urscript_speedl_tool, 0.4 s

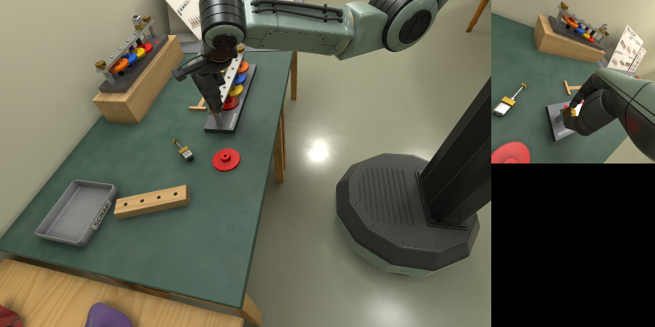R -144 394 519, 0 100 0, -54 0 84, 9, tips 19 36 148, 21 77 150, 8 53 76, -13 50 69. Base. Camera 1310, -12 78 61, 99 15 0

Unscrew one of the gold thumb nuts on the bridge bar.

speedl(in_tool([-0.001, 0.002, -0.001, 0.00, 0.00, -1.42]), a=5)
rq_move(255)
set_thumb([0.000, 0.000, 0.000])
set_index([0.000, 0.000, 0.000])
set_middle([0.000, 0.000, 0.000])
set_ring([0.000, 0.000, 0.000])
set_base([0.000, 0.000, 0.000])
